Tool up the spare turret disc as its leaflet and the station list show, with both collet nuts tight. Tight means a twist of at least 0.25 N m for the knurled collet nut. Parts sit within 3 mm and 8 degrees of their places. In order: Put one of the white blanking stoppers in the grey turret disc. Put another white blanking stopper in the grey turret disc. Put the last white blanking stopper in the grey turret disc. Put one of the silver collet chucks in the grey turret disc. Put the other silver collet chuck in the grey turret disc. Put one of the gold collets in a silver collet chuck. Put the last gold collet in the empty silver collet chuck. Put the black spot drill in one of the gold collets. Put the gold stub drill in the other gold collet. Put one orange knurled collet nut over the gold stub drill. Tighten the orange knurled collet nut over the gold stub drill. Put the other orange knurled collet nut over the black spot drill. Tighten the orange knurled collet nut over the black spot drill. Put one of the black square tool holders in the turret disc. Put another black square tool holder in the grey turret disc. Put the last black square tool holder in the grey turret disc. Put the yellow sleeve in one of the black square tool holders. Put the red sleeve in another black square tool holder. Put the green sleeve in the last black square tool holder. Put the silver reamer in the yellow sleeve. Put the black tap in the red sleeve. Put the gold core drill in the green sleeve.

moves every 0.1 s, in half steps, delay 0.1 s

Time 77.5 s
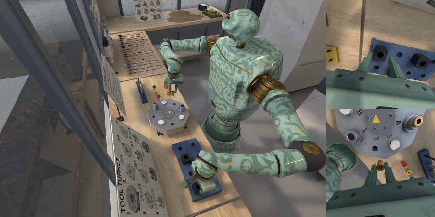C547 R514670444499600502400499506022e503625517 L535683309500600500472500596048e607616308

R557482402e494482390
R546494422e501494414
R532508448
R516508473
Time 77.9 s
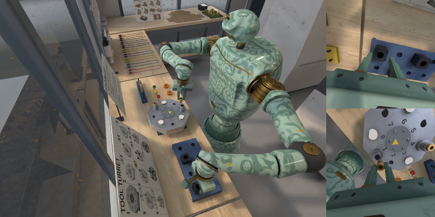C547 R525668426499600502400499505022e501621494 L535683309500600500472500596048e607617308

R506504491
hold
hold
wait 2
R500504502
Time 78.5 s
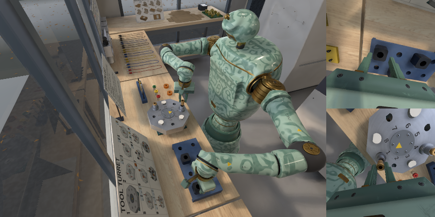C547 R526669424500600501400499506022e502622491 L535683309500600500472500596048e607617308

R498508502
R498514502
R500514500
R502508500
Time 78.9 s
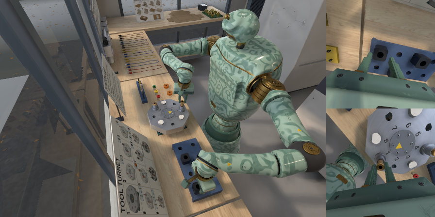C547 R526671424500600501400500505022e502623491 L535683309500600500472500596048e607617308

hold
hold
R500510500
R500522500
